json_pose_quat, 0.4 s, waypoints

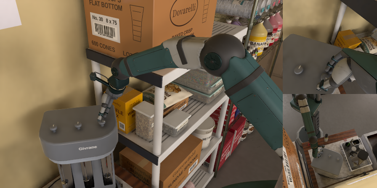R 515 502 1242, -34 39 -85, 91 -7 -40, 32, tips 17 -3 124, 21 43 118, 5 46 118. Camera -261 407 1807, 85 -6 -52, -8 -100 0
{"arm": {"position": [0.515, 0.502, 1.242], "rotation": [0.271, -0.731, -0.626, 0.003], "gripper": 0.032, "thumb": [0.017, -0.003, 0.124], "index": [0.021, 0.043, 0.118], "middle": [0.005, 0.046, 0.118]}}

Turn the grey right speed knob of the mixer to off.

{"arm": {"position": [0.516, 0.503, 1.226], "rotation": [0.271, -0.732, -0.626, 0.001]}}
